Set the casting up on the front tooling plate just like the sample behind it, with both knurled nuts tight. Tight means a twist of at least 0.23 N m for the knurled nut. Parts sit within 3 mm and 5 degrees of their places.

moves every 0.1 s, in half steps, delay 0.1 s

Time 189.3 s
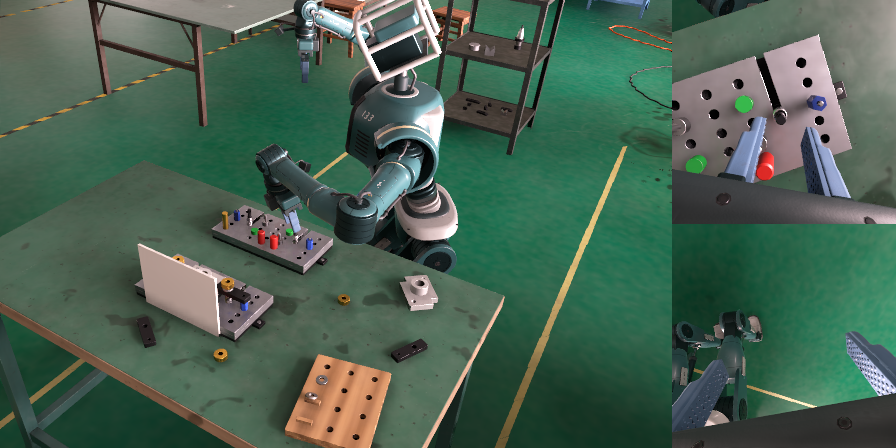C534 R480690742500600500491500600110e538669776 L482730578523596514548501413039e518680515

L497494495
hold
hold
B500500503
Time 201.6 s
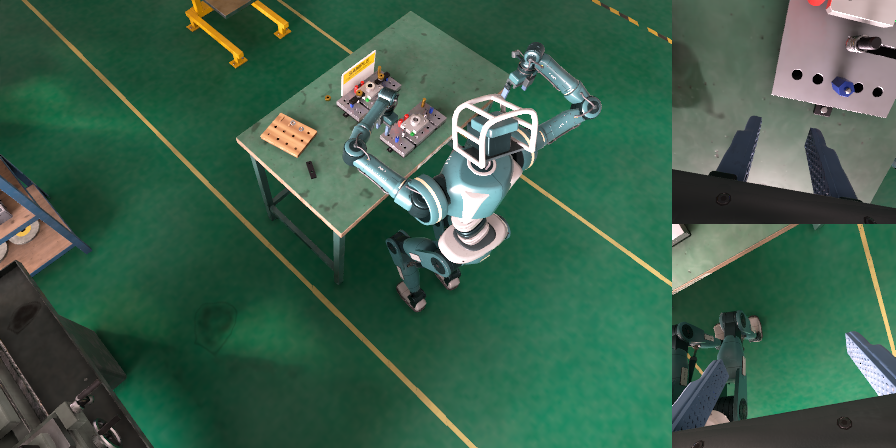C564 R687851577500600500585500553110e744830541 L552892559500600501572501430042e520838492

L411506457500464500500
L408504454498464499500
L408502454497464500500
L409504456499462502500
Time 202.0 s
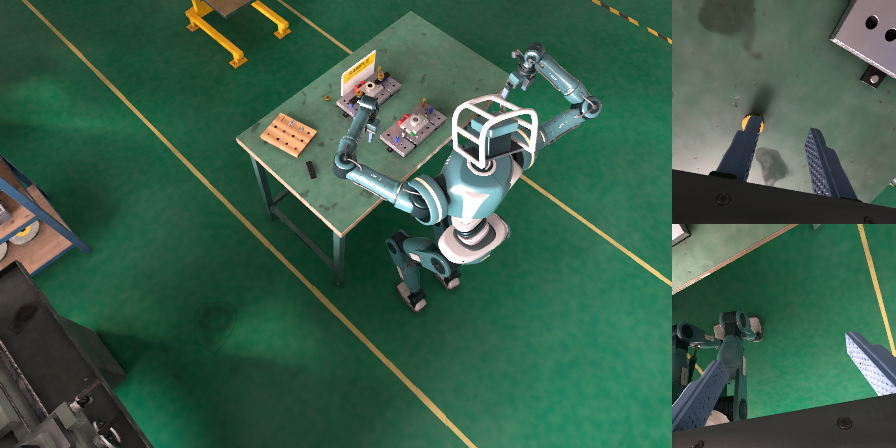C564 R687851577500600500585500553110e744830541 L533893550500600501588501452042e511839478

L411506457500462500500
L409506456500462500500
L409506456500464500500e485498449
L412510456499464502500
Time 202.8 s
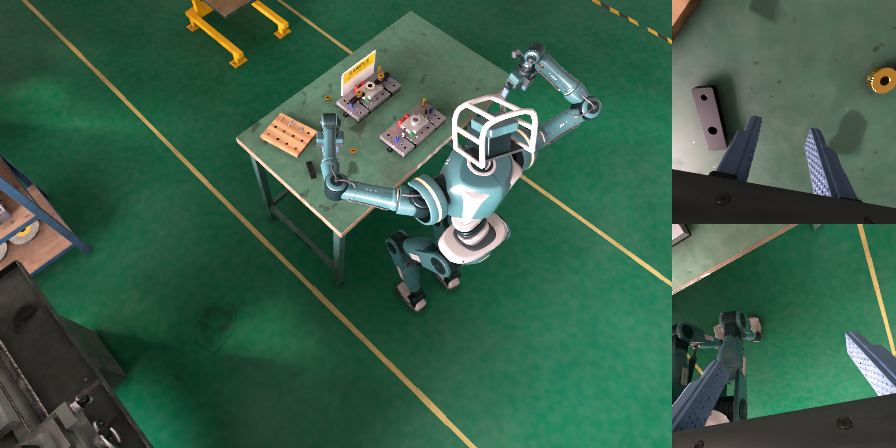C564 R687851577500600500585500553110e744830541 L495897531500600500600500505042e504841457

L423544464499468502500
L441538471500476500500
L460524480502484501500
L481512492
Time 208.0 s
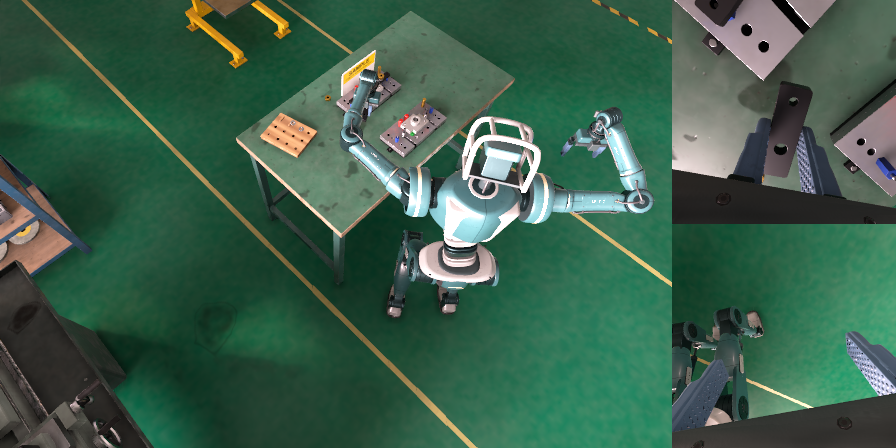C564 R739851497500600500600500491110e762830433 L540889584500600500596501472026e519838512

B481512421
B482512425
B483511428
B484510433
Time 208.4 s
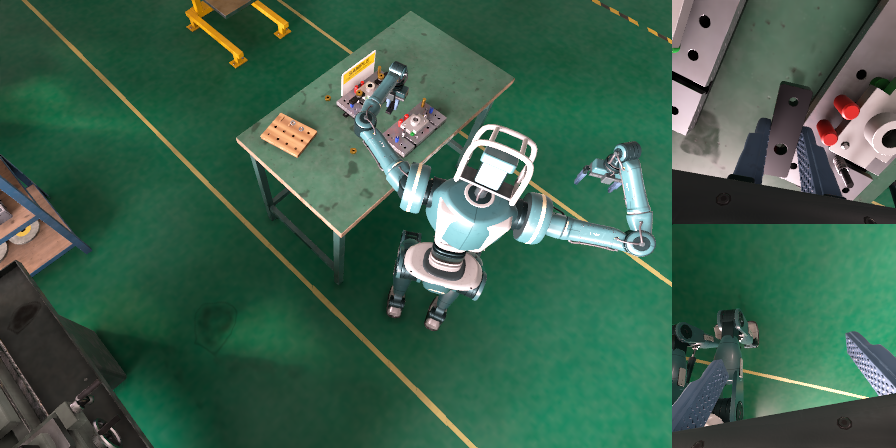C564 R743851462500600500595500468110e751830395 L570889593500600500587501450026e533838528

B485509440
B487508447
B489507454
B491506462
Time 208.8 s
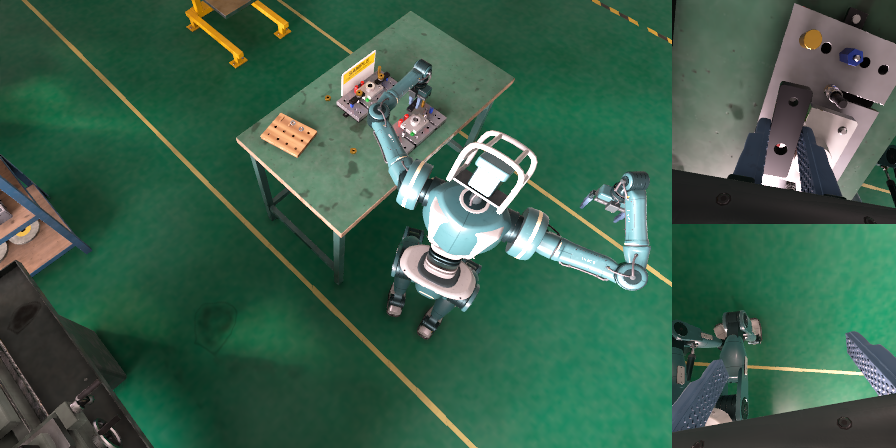C564 R740851435500600500587500451110e736830368 L594889595500600501576501435026e546838538

B492504470
B494503479
B497502487
hold
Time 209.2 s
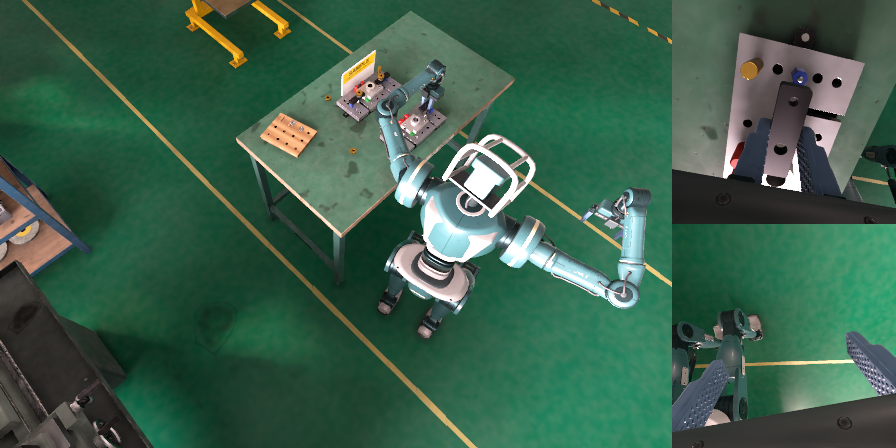C564 R737851421500600500583500444110e727830355 L607889594500600501570501428026e553838542

hold
hold
hold
hold
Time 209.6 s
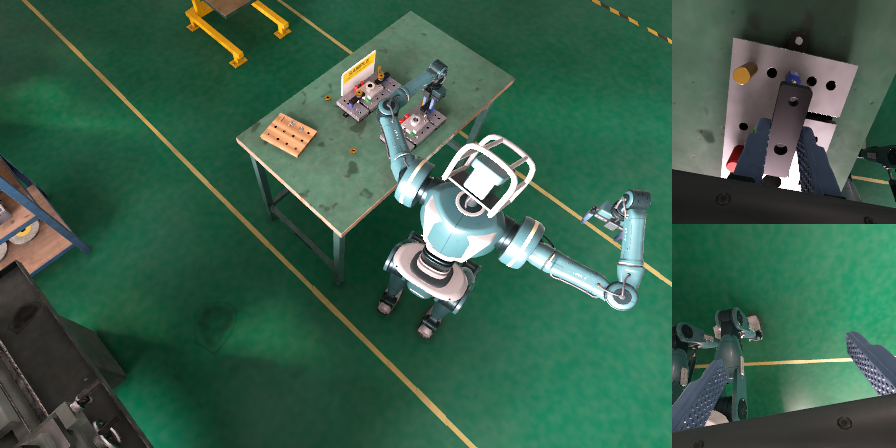C564 R737851421500600500582500443110e726830354 L608889594500600501569501428026e554838542

L506512502500498500500
L509522505
L507518504
hold
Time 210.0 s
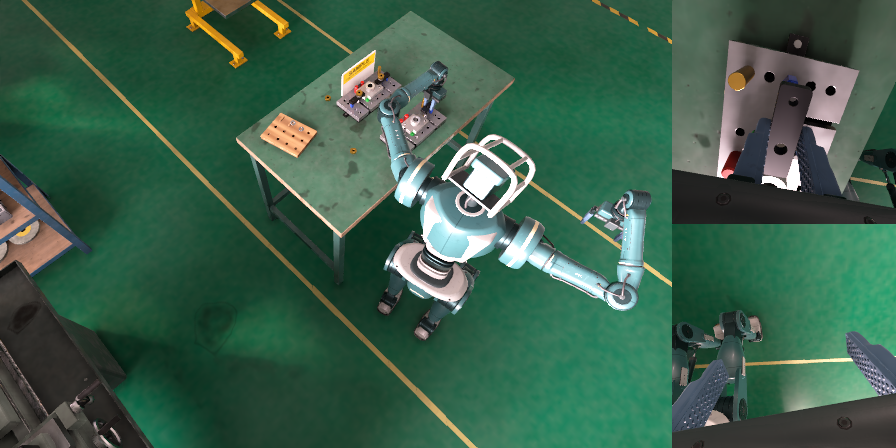C564 R737851421500600500582500443110e726830354 L609892595500600501570501429026e555839543

hold
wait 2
L498500499500498500500
L498502499
hold
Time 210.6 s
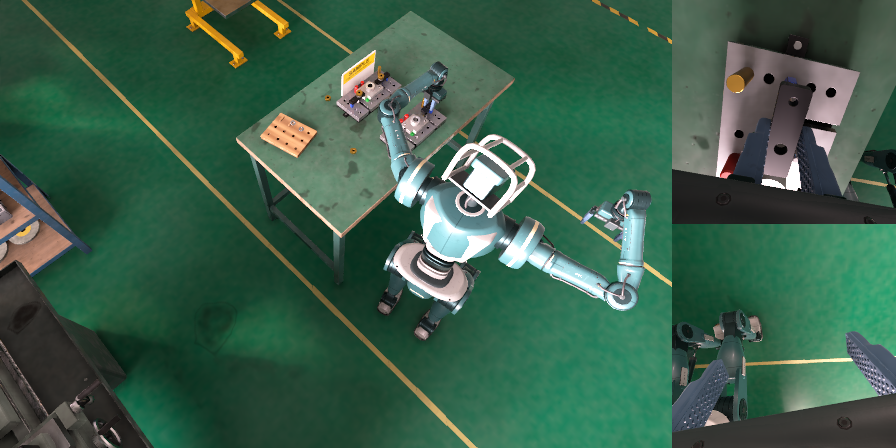C564 R737851421500600500582500443110e726830354 L609892595500600501570501429026e555839543

L500502500
L500506500
L500510500
L500510500
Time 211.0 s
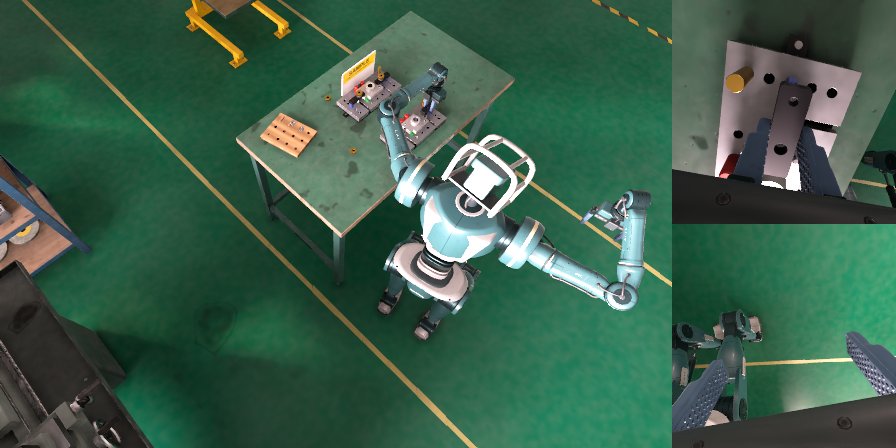C564 R737851421500600500582500443110e726830354 L609893595500600501571501429026e555840543

L500508500
L500508500
L498508499
L498510499
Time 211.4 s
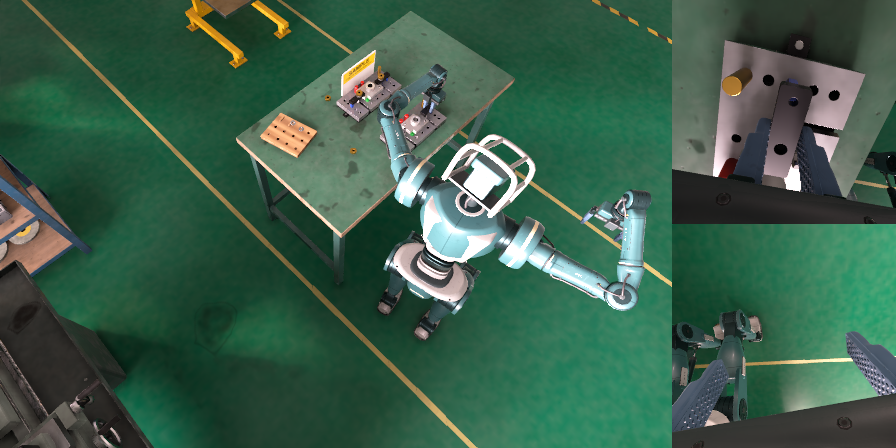C564 R737851421500600500582500443110e726830354 L609895595500600501571501429026e555841543

L500510500
L500510500
L500508500
L500510500
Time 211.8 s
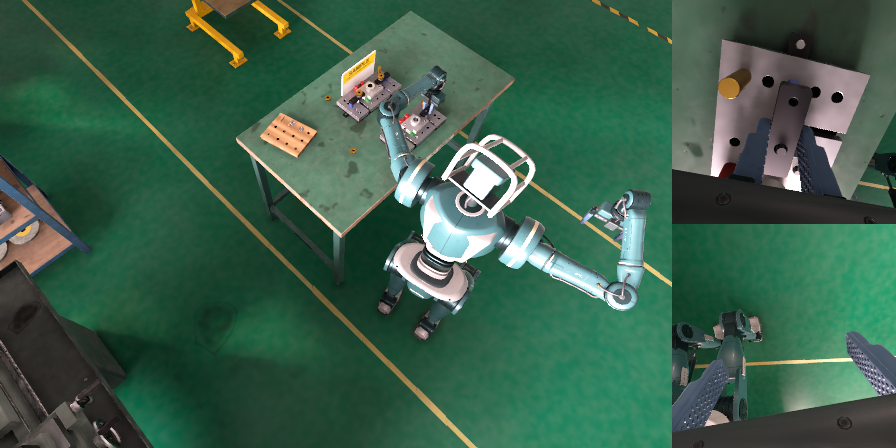C564 R737851421500600500582500443110e726830354 L609898595500600501571501429026e555842543

L500510500
hold
hold
L500504500499500502514
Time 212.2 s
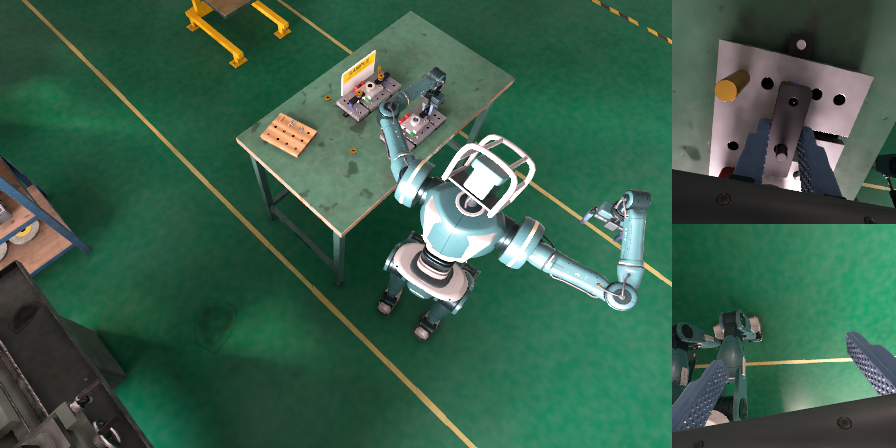C564 R737851420500600500582500443110e726830354 L609900595500600501571501429026e555842543

L500504500499500502510
hold
hold
L501494498
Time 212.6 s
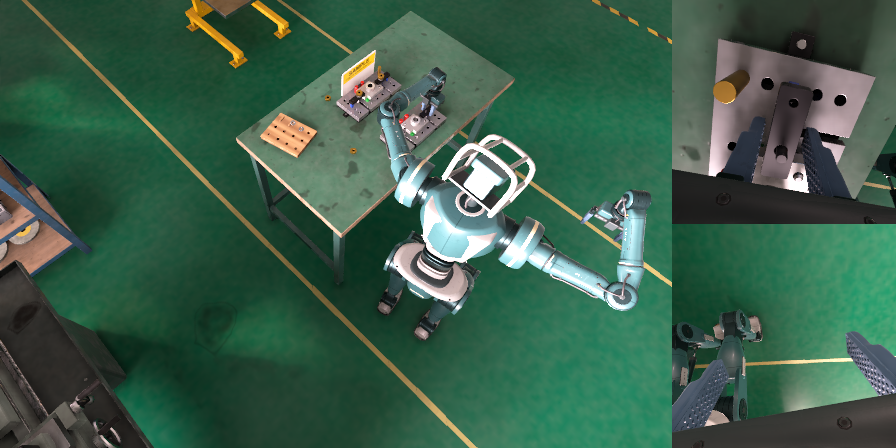C564 R737851421500600500582500443110e726830354 L609900595499600500571501429036e555843543

L500476500501498498500
L495452503501494498506
L480430512503482497500
L468416520505472497500
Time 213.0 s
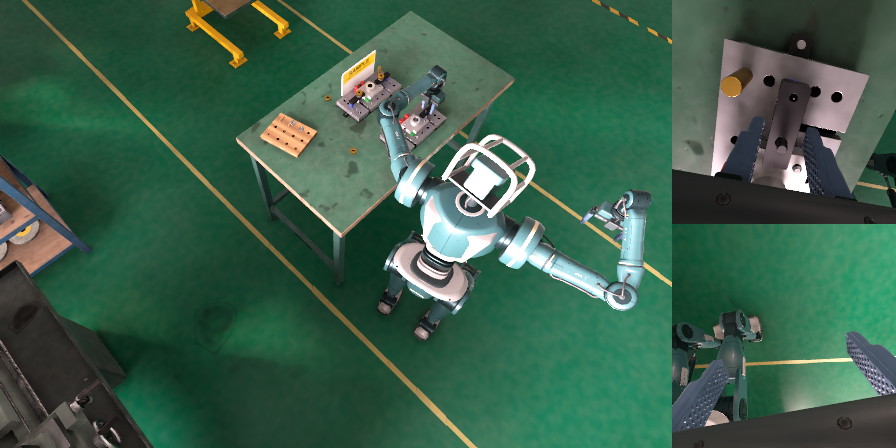C564 R737851421500600500582500443110e726830354 L609895595500600501572501430042e555841543

L458416525507466495500
L457420527507462495500
L454426530507462495500
L457428529508464496500
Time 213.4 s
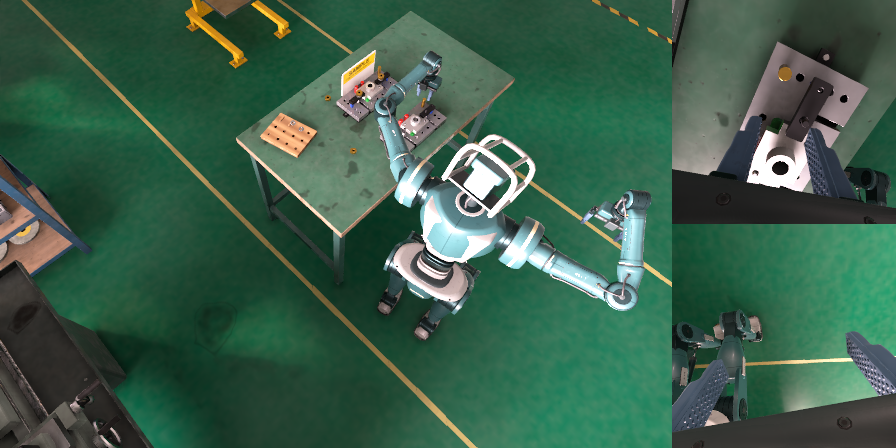C564 R737851420500600500582500443110e726830354 L601878600503600505586500449042e551835541

L462440523507470498500
L474458515504478498500
L486478507502488501500
hold
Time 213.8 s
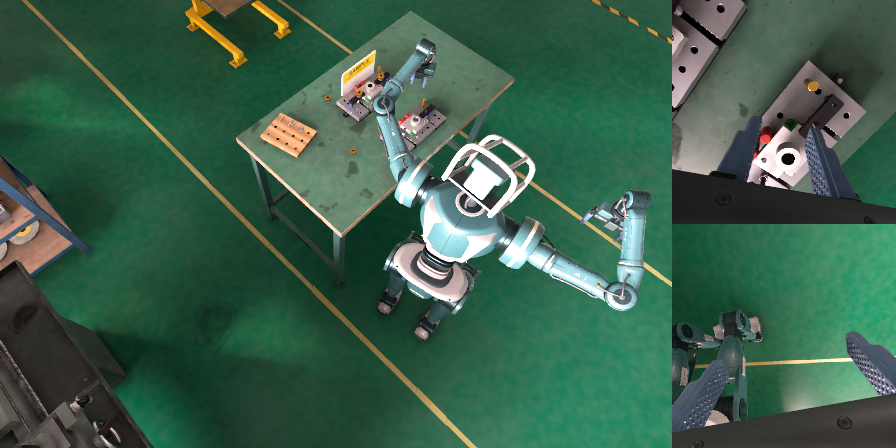C564 R737851420500600500582500443110e726830354 L593865605503599510595500469042e550831540

hold
L500502500
hold
hold
B498500499
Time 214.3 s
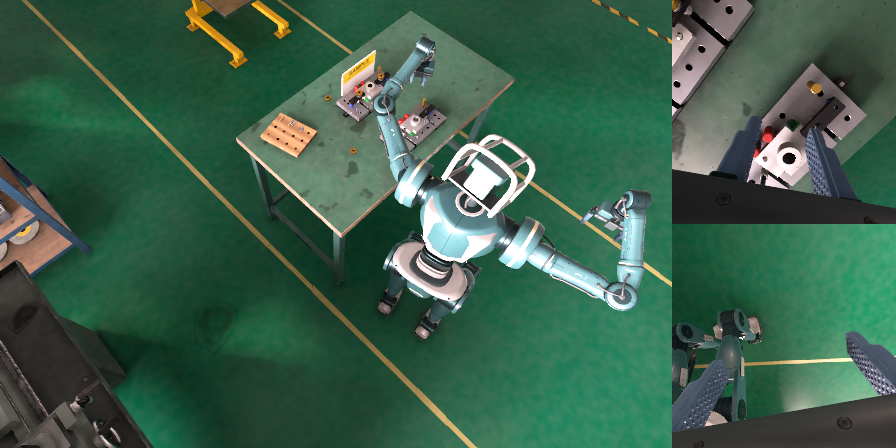C564 R737851420500600500582500443110e726830354 L592864605502599511596501471042e550830540

B493500497
B485501493
B476501488
B468502483
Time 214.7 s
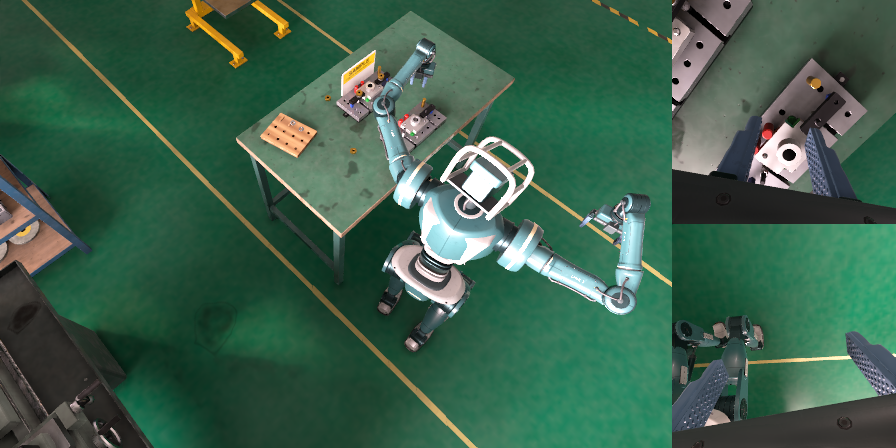C564 R735851416500600500581500442110e724830351 L593865602502599510595501470042e549830538

B460502480
B453502477
B447503474
B442504470
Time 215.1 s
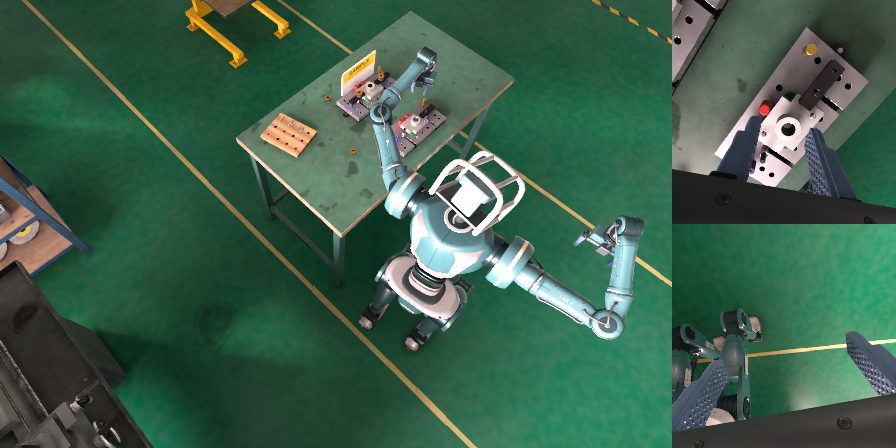C564 R723851394500600500578500437110e709830332 L593865589503599510593501464042e546830529

B437504468
B434504466
B430505465
B429505464
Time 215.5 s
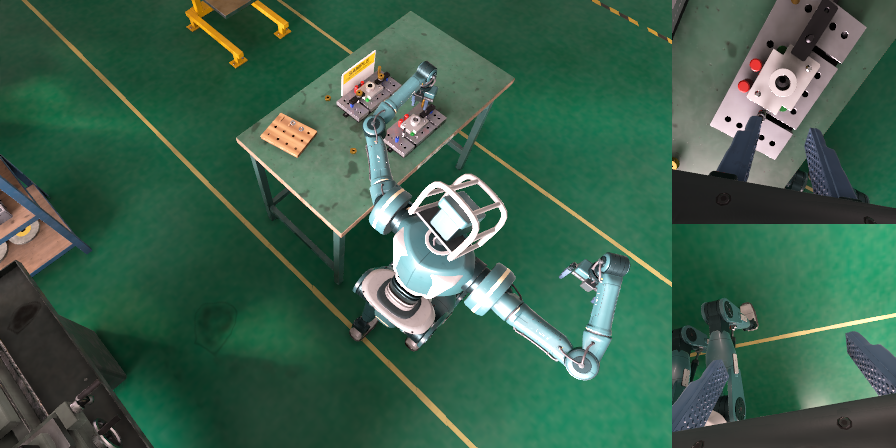C564 R702851363500600500571500430110e684830303 L592864569504599510589501455042e540830515

B427505463
B427505463
B428505464
B430505464
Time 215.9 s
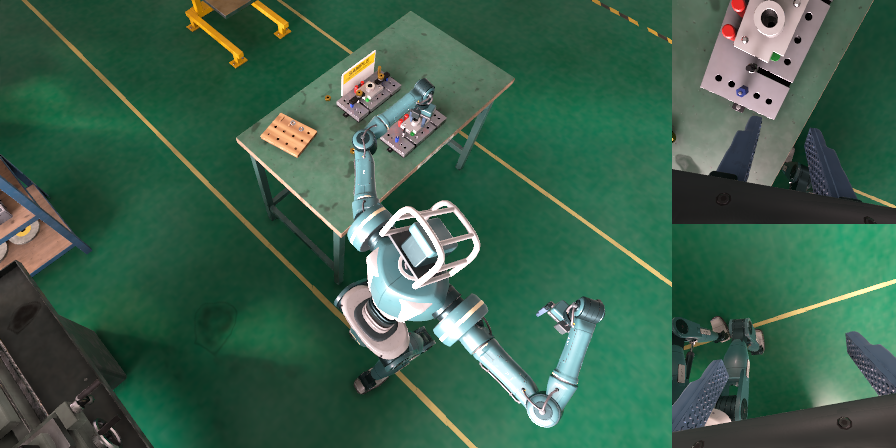C564 R675851330500600500563500422110e651830272 L587864547505599510584501446042e530830498

B431504465
B435504467
B441504470
B446503473
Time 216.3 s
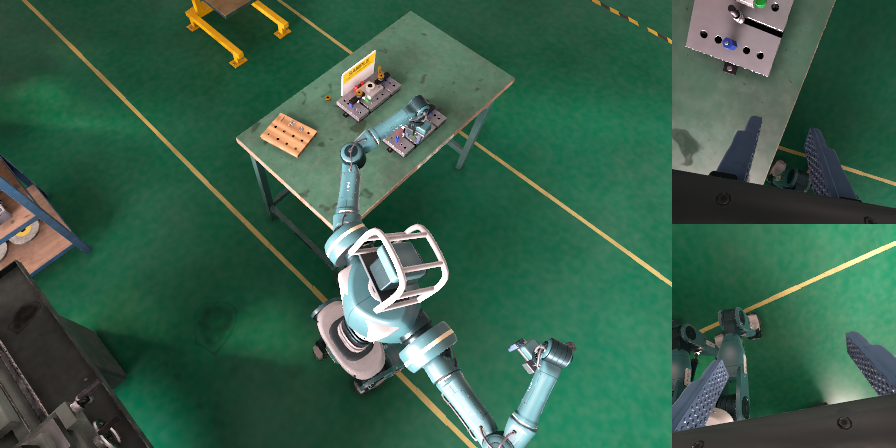C564 R647851302500600500555500416110e616830247 L582864527506599509578501438042e520830484

B452502476
B458502479
B466502482
B474502486
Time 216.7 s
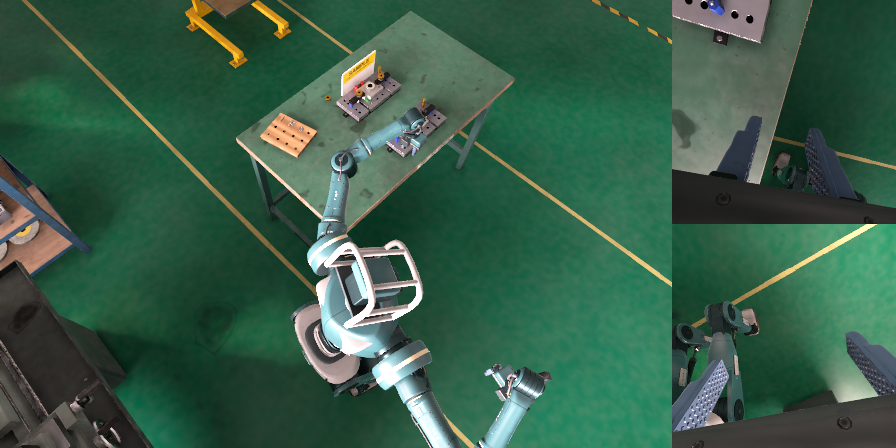C564 R627851284500600500549500413110e590830231 L577864513507599509574501432042e511830474

B481501490
B489500495
B495500498
B496502497
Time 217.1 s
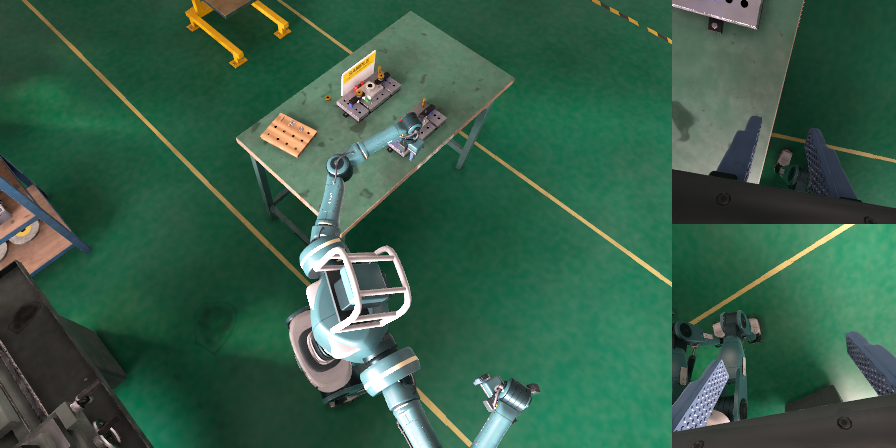C564 R619851278501600500547500412110e579830224 L574864509507599509572501431042e507830470

B491506493
B484509489
B477512485
B472515481
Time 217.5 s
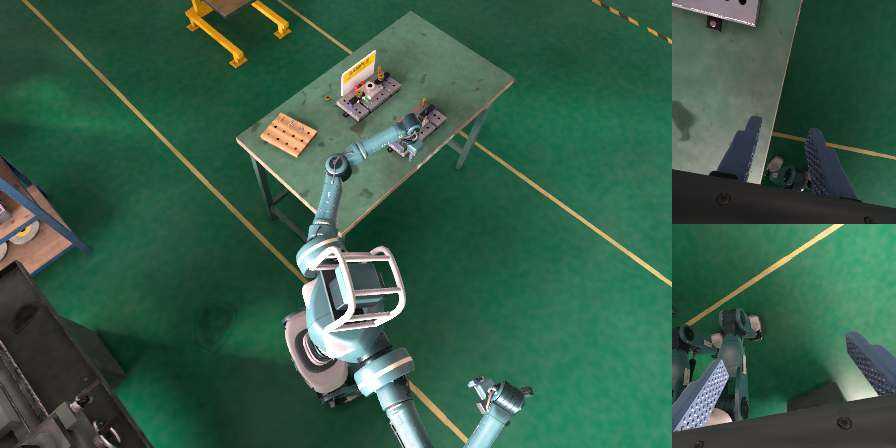C564 R612851276500600500545500411110e573830223 L573864508507599508570501429042e506830471

B467518477
B463520474
B459523471
B455526468
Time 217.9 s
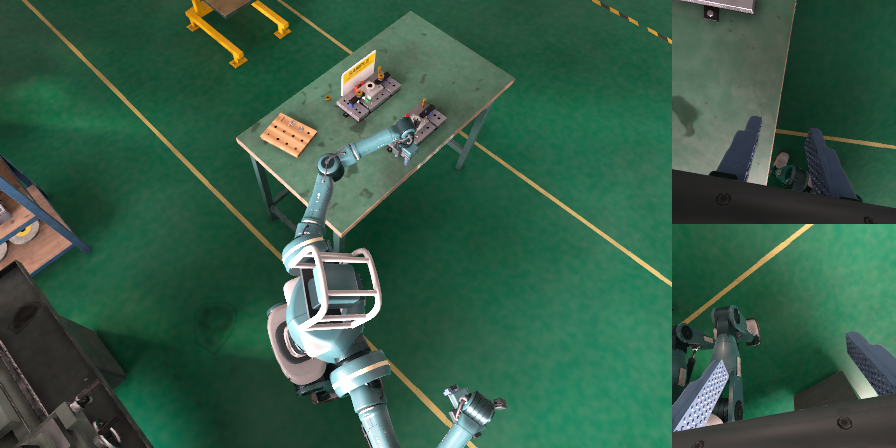C564 R591851270500600500538500408110e550830220 L569864503508599508565501424042e499830471

B450528465
B447530463
B444532460
B441534458
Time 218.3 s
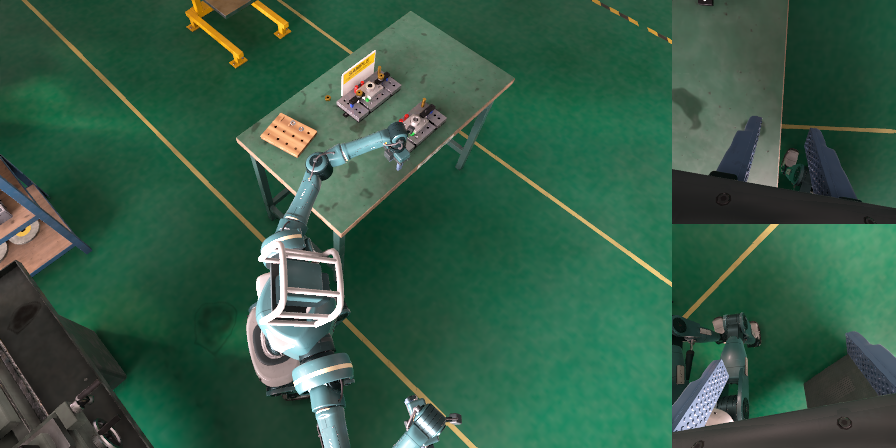C564 R559851262500600500529500404110e514830217 L561864497508599507557501418042e489830472

B438536456
B438536456
B436537455
B435537454
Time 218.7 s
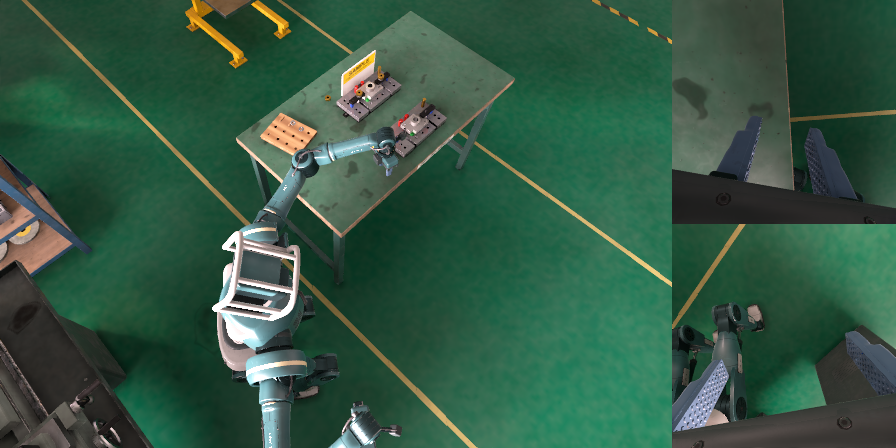C564 R519851259500600500516500401110e469830220 L551864491509599506546501411042e476830476

B435538453
B435538453
B435538454
B437537456
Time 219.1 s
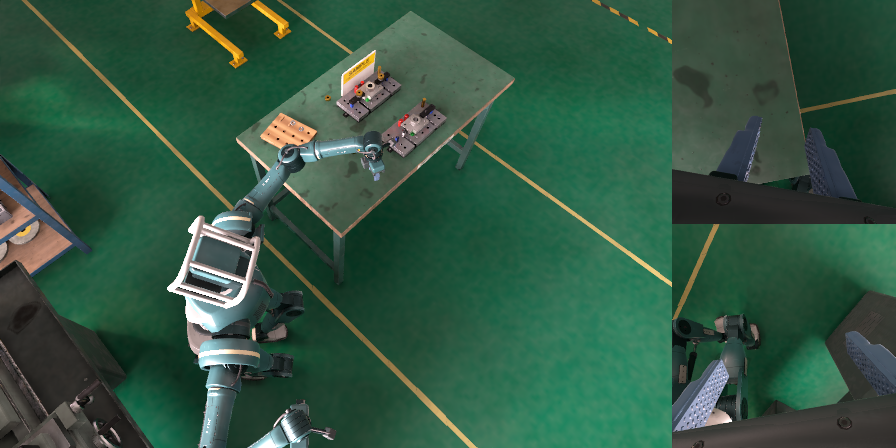C564 R476851260500600500502500400110e421830228 L540864486510599505533501406042e464830481

B439535457
B441534458
B444532460
B447530463
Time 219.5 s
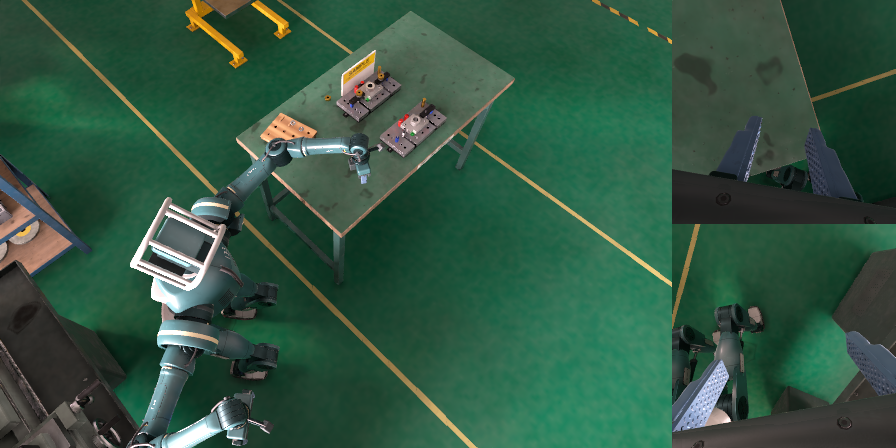C564 R436851267500600500490500401110e378830242 L528864483510599503521501402042e452830487

B451528465
B454526467
B457524470
B462521474
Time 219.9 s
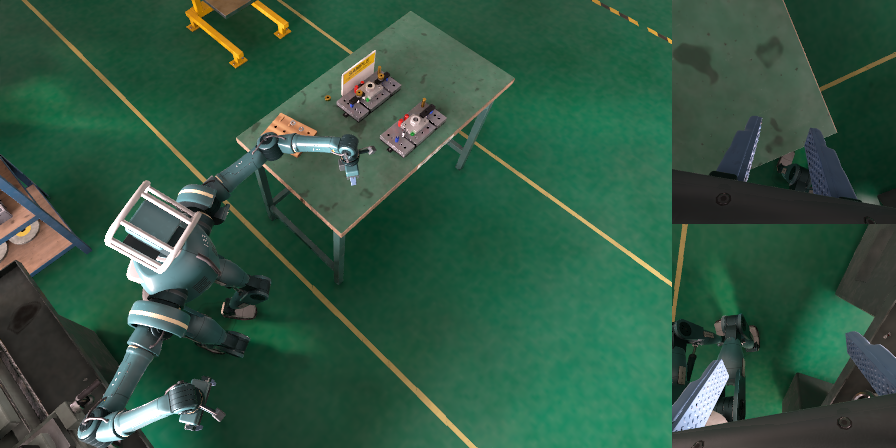C564 R406851276500600500480500402110e344830258 L519864481511599502511501401042e444830494

B468518478
B473515480
B478512484
B483509488
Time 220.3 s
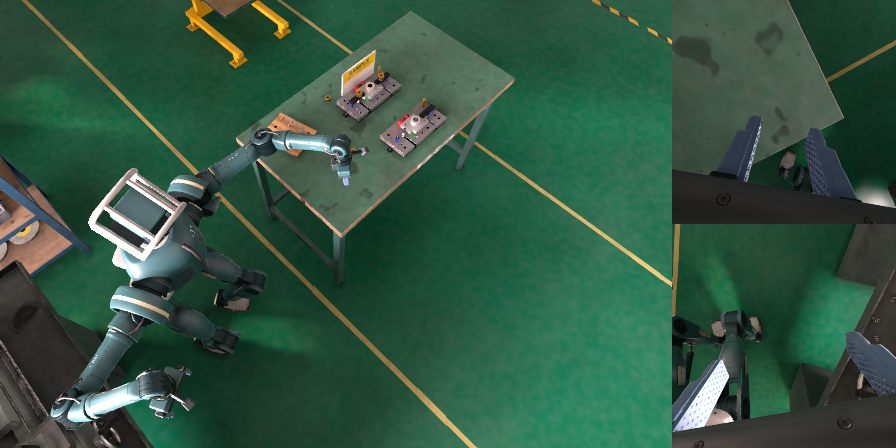C564 R387851283500600500473500404110e322830270 L513864481511599501504501400042e438830499

B489505493
B495502497
B497502498
B494504495
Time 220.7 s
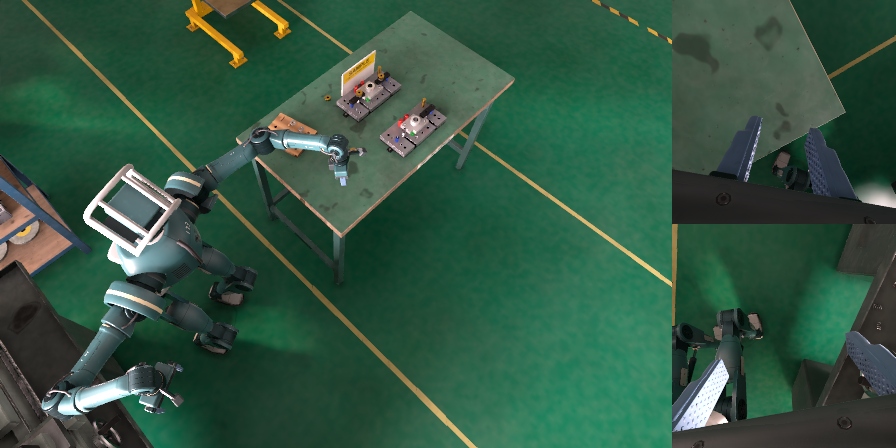C564 R381851285500600500471500404110e315830275 L511864481511599501503501400042e436830500

B487507491
B481510486
B475513482
B470516478
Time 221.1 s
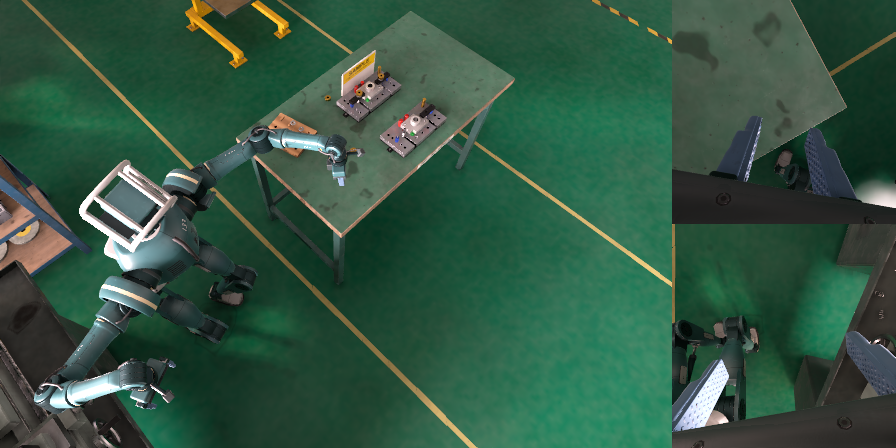C564 R373851289500600500469500405110e308830279 L509864480511599501499501400042e435830502

B465519475
B461522471
B456525467
B452528464
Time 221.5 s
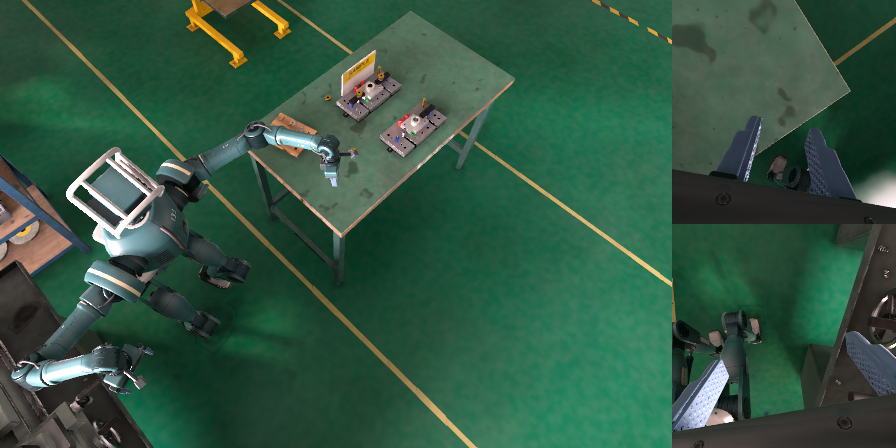C564 R352851300500600500461500408110e288830294 L502864480511599500492501400042e430830507

B449530462
B445532459
B443533457
B440535455
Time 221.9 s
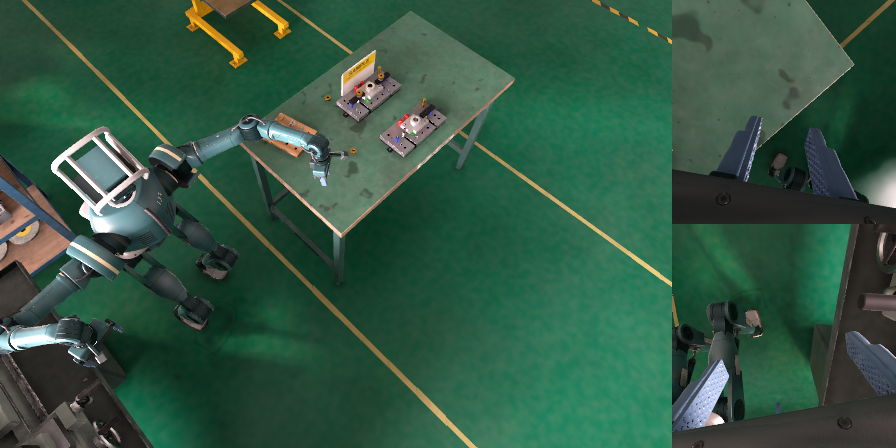C564 R322851319500600500451500413110e259830320 L493864480511599499480501402042e425830515

B438536454
B437537453
B436538452
B436538451
